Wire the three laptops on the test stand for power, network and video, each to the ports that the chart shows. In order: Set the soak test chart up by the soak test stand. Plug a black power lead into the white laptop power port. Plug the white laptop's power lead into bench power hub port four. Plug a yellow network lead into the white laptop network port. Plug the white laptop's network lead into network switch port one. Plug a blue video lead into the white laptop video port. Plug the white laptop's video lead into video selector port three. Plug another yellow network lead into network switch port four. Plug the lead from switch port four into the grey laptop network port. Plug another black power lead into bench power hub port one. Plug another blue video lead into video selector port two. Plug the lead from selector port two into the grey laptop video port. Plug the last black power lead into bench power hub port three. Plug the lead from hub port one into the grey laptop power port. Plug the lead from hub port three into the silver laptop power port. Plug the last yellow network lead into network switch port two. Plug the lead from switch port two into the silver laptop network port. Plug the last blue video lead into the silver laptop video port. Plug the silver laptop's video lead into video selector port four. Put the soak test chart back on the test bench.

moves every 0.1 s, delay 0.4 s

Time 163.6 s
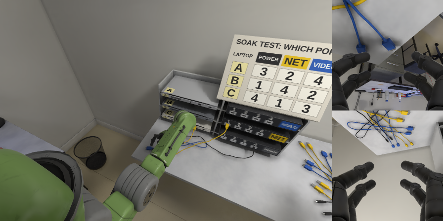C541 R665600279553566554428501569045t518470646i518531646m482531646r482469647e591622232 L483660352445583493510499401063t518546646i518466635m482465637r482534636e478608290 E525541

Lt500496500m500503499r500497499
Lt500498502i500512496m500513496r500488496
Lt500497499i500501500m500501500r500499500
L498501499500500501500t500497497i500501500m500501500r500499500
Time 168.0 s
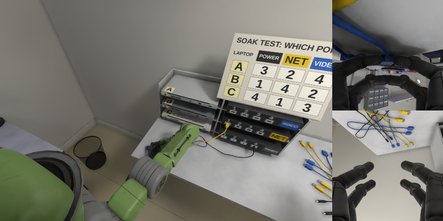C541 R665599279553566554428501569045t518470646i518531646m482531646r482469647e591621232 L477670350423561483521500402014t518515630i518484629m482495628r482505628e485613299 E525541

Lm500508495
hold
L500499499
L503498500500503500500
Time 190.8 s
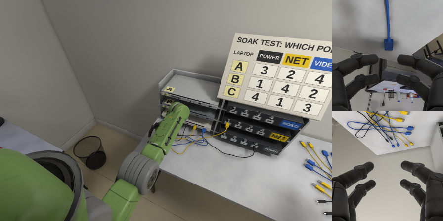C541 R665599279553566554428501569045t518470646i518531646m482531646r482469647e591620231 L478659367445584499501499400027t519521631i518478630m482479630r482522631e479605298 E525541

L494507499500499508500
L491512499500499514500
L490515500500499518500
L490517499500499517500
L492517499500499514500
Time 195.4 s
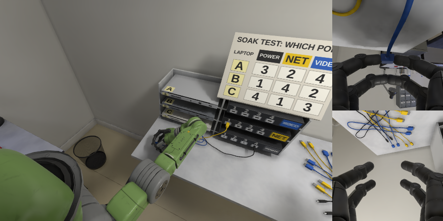C541 R665598279553566554428501570045t518470646i518531646m482531646r482469647e591620232 L483659365422562512484499401015t518515630i518484630m482495630r482506629e486612296 E525541

L548477490499525499500t500488492i500519489m500517487r500483488
L548478490499524499500t500487492m500518487r500482488
L549479489500524500500t500489493i500518490m500516488r500484489
Re499500500 L549478489500525500500t501487492i500520489m500518487r500482488e508502489
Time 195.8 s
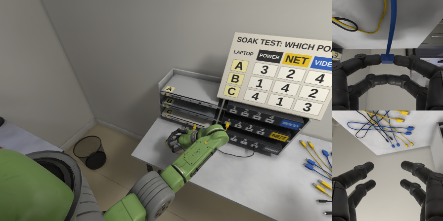C541 R665598279553566554428501569045t518470646i518531646m482531646r482469647e591620232 L506648362434562542446499416014t518514630i518484630m482495630r482506629e489613286 E525541

L549477489500525499500
L549477490500525499500
L549476490500525499500
L548477488500525499500
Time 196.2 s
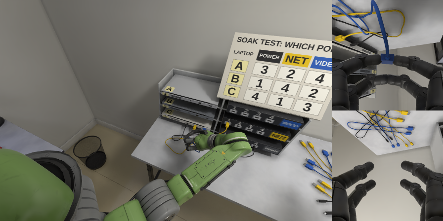C541 R665598279553566554428501569045t518470646i518531646m482531646r482469647e591620232 L526640359450562560422499437014t518514630i518484630m482495630r482506629e492612280 E525541

L548477487499526499500
L548477487499526500500
L548476487500525499500
L549477488500525499500
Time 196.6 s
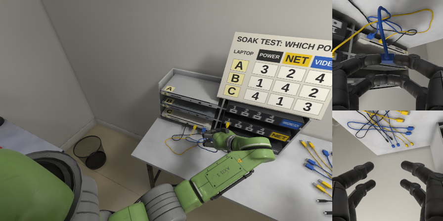C541 R665598279553566554428501569045t518470646i518531646m482531646r482469647e591619232 L549630355476563574405499470014t519514630i518484630m482495630r482506629e496611277 E525541

L550479489499525499500
L546485497500522499500
L539493506500518499500
L529503519501511499500
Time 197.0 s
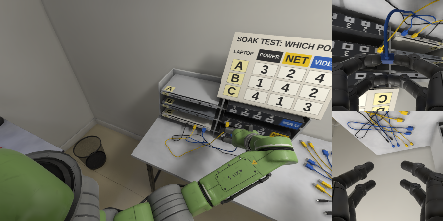C541 R665598279553566554428501569045t518470646i518531646m482531646r482469647e591619232 L574619349508563577401499511014t519514630i518484630m482495630r482506629e500608275 E525541

L520512528502506498500
L512513526
L507509519
L502505510
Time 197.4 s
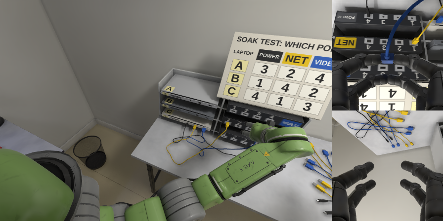C541 R665598279553566554428501570045t518470646i518531646m482531646r482469647e591619232 L592614349528563572407498537014t519514630i518484630m482495630r482506629e507603278 E525541

hold
Lt499489494i501518490m500516489r500485490
L498499500501500499500t499493496i501512494m500511493r500490494
Lt499495497i501509496m500508495r500492496
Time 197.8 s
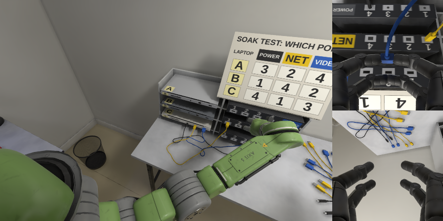C541 R665598279553566554428501569045t518470646i518531646m482531646r482469647e591619232 L600618359532562572409499542014t519514630i518484630m482495630r482506629e511602282 E525541

Li501509496
Li501509496
Li501509496
hold
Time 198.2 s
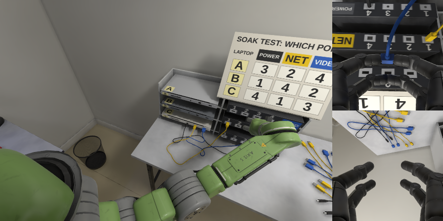C541 R665598279553566554428501569045t518470646i518531646m482531646r482469647e591619232 L600618359533561572409499542014t518514630i518484630m482495630r482506629e511603283 E525541

hold
L499498502501500499500
L500497505502500498500
L501496509503500497500
L502495511504501497500
L502495510503501498500
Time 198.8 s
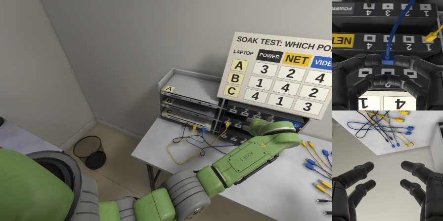C541 R665598279553566554428501569045t518470646i518531646m482531646r482469647e591619232 L600619359533561572409499542015t518515630i518484630m482495630r482506630e511603283 E525541

L502495508501500498500
L501496505
L500498503
L500498501
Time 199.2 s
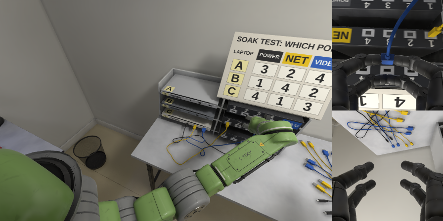C541 R665598279553566554428501569045t518470646i518531646m482531646r482469647e591619232 L601617363535557574409500542015t518515630i518484630m482495630r482506630e511604284 E525541

hold
hold
hold
hold
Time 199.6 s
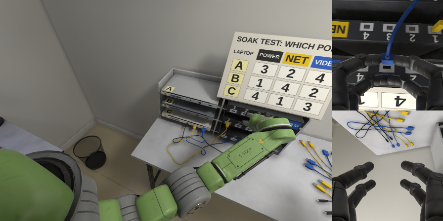C541 R665598279553566554428501569045t518470646i518531646m482531646r482469647e591619232 L602616366536556575409501542015t518515630i518484630m482495630r482506630e512603285 E525541

hold
hold
hold
hold
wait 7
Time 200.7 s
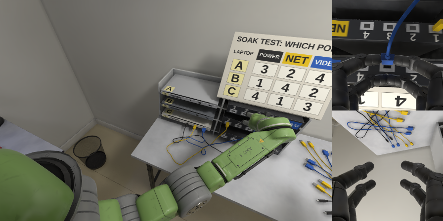C541 R665598279553566554428501569045t518470646i518531646m482531646r482469647e591619232 L602616366536556575409501543015t518515630i518484630m482495630r482506630e512602285 E525541

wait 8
L499496501
L500494503
L500495503
L499496502
L499497502
L500499503
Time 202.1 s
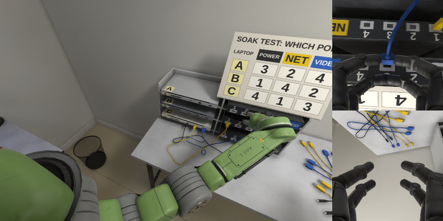C541 R665598279553566554428501569045t518470646i518531646m482531646r482469647e591619232 L602615366536556575409501543015t518515630i518484630m482495630r482506630e512602286 E525541

L500500503
L500499502
L499497502501500499500
L499497502503500498500t501493497i499511494m500511494r500490494
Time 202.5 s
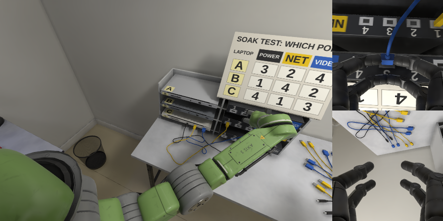C541 R665598279553566554428501569045t518470646i518531646m482531646r482469647e591619232 L603614368536556575409501543015t518515630i518484630m482495630r482506630e513601286 E525541

L499496501504500498500t501492496i499513493m500513492r500488493
L498496501503500498500t500490495i499515492m500514490r500487491
L498498501502500499500t500489494i499517491m500516489r500485490
Lt500488493i499519489m500518487r500483488
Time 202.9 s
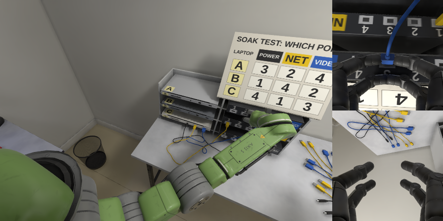C541 R665598279553566554428501569045t518470646i518531646m482531646r482469647e591619232 L603614368536555575410502543015t518515630i518484630m482495630r482506630e513601287 E525541

Lt500487493
Lm500518487
L498498501501500499500t499485491i499523486m500521484r500480485
L498498501506499497500t499483489i499526482m500524480r500476481
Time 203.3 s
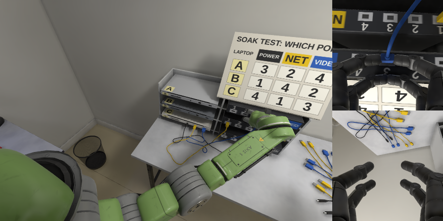C541 R665598279553566554428501569045t518470646i518531646m482531646r482469647e591619232 L603613368538551577410501543014t519515630i518484630m482495630r482506629e512602286 E525541

L498497500511499494500t500482488i499527481m500525479r500476480
L498498500509500495500
L499497500
L499498501503500498500t500484490i499525484m500523482r500478483
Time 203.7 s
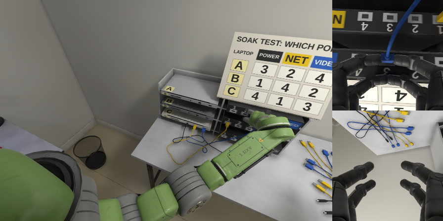C541 R665598279553566554428501569045t518470646i518531646m482531646r482469647e591619232 L603613369538550578410502543014t518514630i518484630m482495630r482506629e512603286 E525541

L500498503505500498500t500482488i499527481m500525479r500476480
L500498503508500497500
L500497504509499495500
L501498505510499495500
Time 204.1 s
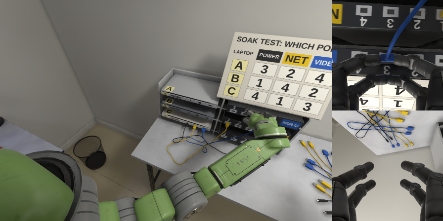C541 R665598279553566554428501569045t518470646i518531646m482531646r482469647e591619232 L603612368540541582410502543014t519514630i518484630m482495629r482506629e510608284 E525541

L501497505510500495500
L500499506510500494500
L500500506509500495500
L501501506506500497500
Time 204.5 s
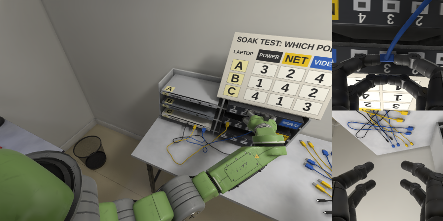C541 R665598279553566554428501569045t518470646i518531646m482531646r482469647e591619233 L604612369541532586410501543014t520514629i518484630m482495629r482506629e509611283 E525541

L501501506
L502500506
hold
L501499505t498482489i500526483
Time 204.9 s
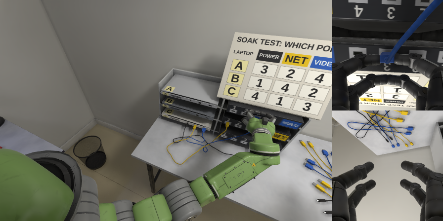C541 R665598279553566554428501569045t518470646i518531646m482531646r482469647e591619233 L604611369542517589410501543015t520514629i518484629m482495629r482506629e508616282 E525541

hold
L499499503498500501500
L498499501495500502500
L498499501495500502500
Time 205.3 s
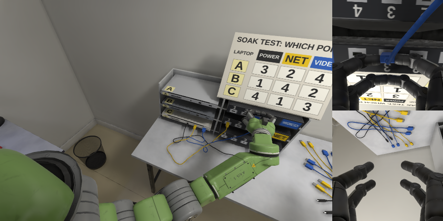C541 R666597279553566554428501569045t518470646i518531646m482531646r482469647e591619233 L604611370543516589410501543015t520515629i518484629m482495629r482506629e508616283 E525541

hold
hold
hold
hold
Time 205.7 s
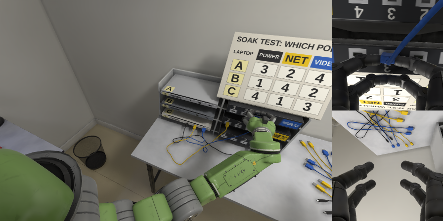C541 R665598279553566554428501569045t518470646i518531646m482531646r482469647e591619232 L604611369542521588410502543014t517515630i518484629m482495629r482506629e508615282 E525541

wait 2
L498500502503499499500t501482487
L499500504505499498500
L500499505505500498500
L500499506503500498500
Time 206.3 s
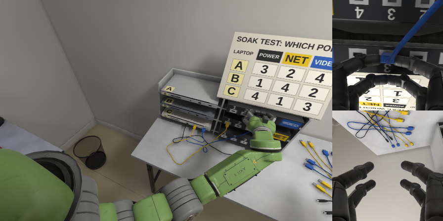C541 R665598279553566554428501569045t518470646i518531646m482531646r482469647e591619232 L604611369542522588410502543014t517515630i518484629m482495629r482506629e508614282 E525541

L501500508503500498500
L501500509
L502501509t502482489
L503501509
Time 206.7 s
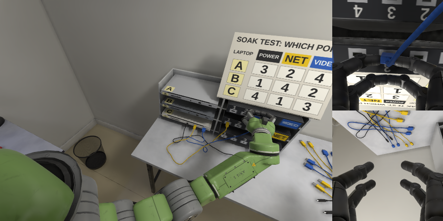C541 R665598279553566554428501569045t518470646i518531646m482531646r482469647e591619233 L604611370542517589410501543015t517515629i518484629m482495629r482506629e508616283 E525541

L504501509501499499500
hold
L502501508
hold
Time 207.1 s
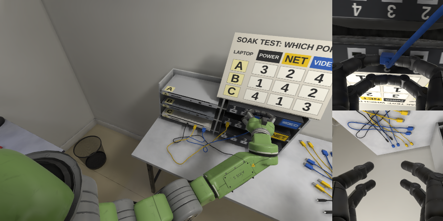C541 R666597279553566554428501569045t518470646i518531646m482531646r482469647e591619233 L605611371543514589410502543015t519515629i518484628m482495629r482506629e509617283 E525541

L500501506500500499500
L499502503499500500500
hold
hold
hold
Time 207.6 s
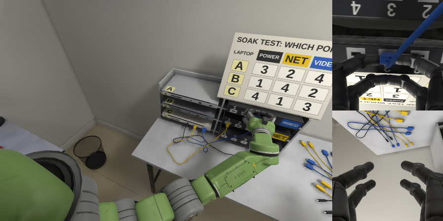C541 R666597279553566554428501569045t518470646i518531646m482531646r482469647e592619233 L605611371542514589410501543015t520515629i518484628m482495629r482506629e510616284 E525541

L498502501t498485492i500521489m500520486r500481486
L497502499t499495498i500508497m500508496r500492496
L498502499t500501500i500501500m500501500r500500501
L498501499t501502500i500499500m500499500r500501500
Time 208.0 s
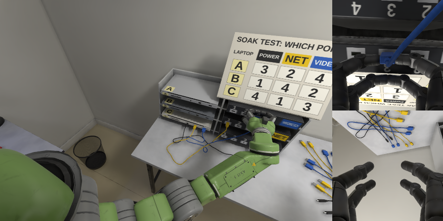C541 R665598279553566554428501569045t518470646i518531646m482531646r482469647e591619233 L605611371542516589410501543015t520515629i518484628m482495629r482506629e509616283 E525541

Lt500503500i500498500m500499499r500501499
Lt500503500i500498500m500498499r500502499
Lt500505501i500495500m500494500r500506500
L498499499t500504500i500494500m500489500r500512500
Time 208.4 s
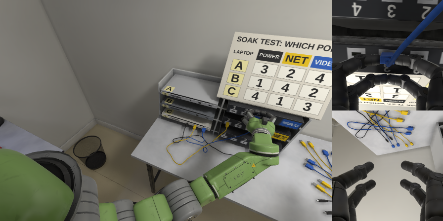C541 R665598279553566554428501569045t518470646i518531646m482531646r482469647e591619232 L604611370542515589410502543016t520516630i518483629m482494631r482507631e508616282 E525541

L497498496t499501501i500496501m500488501r500510501
L495497493t499499500i500500501m500492500r500507501
L493496488499500500500i500503500m500496500
L491494484497500501500i500503500
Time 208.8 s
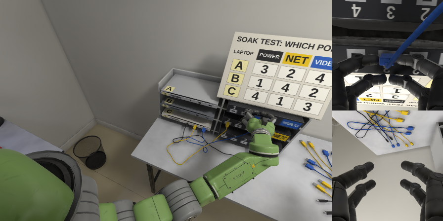C541 R665598279553566554428501569045t518470646i518531646m482531646r482469647e591619232 L604611370542515589409502542025t520520630i518479629m482490630r482511630e508617282 E525541

L490493483492500504500
L491491484486500507500
L492488484482500510500
L493487484480500511500
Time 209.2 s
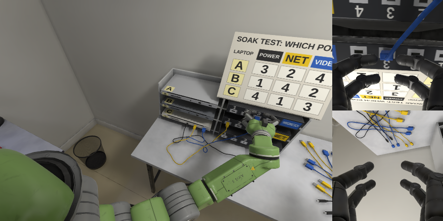C541 R665598279553566554428501569045t518470646i518531646m482531646r482469647e591619232 L602610367542516589410502543026t519520630i518478630m482481630r482520631e506617280 E525541

L493487484479500511500
L493488485479500511500
L493490488483500509500
L493493491488500506500
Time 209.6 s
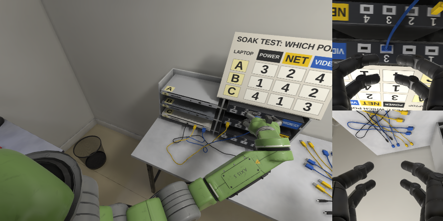C541 R665598279553566554428501569045t518470646i518531646m482531646r482469647e591619232 L599607359539539583409501543025t519520630i518479630m482480630r482520631e506612279 E525541

L495496495493500503500
hold
hold
hold
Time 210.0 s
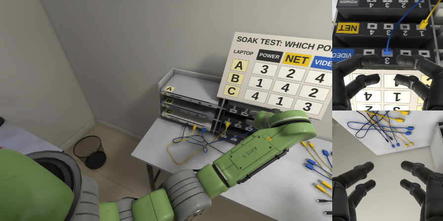C541 R665598279553566554428501569045t518470646i518531646m482531646r482469647e591619232 L596604354533563570410499543024t519520630i518479630m482480630r482520631e510599281 E525541

Rt500499500
Rt500493502i500506502m500506502r500494502
Rt500480504i500520503m500520503r500480503
Rt500468503i500534502m500534502r500466502
Rt500465498i500535498m500535498r500465498
